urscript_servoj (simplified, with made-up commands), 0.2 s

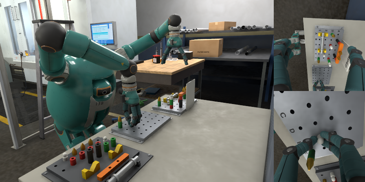R joints 138 63 -114 119 107 -62 89, 433 -139 30, 1 -1 -100, 96 -26 1, 6, tips 0 -12 145, 12 10 147, -12 11 147. L joints 137 97 -86 109 -63 104 43, 417 333 226, 0 0 -100, 100 -1 0, 126, tips 0 75 145, 12 -74 147, -12 -74 147. Torso joints 407. Base. Camera 908 -757 390, -56 78 -27, 82 57 -4
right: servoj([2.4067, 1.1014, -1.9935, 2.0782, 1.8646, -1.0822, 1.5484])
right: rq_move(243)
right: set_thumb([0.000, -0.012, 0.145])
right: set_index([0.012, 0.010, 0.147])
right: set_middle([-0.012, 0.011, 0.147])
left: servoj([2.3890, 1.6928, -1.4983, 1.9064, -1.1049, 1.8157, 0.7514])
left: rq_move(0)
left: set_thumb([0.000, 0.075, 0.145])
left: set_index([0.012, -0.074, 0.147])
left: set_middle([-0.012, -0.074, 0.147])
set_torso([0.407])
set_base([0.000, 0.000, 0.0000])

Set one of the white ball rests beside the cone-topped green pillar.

right: rq_move(234)
right: set_thumb([0.000, -0.014, 0.145])
right: set_index([0.012, 0.013, 0.147])
right: set_middle([-0.012, 0.014, 0.147])
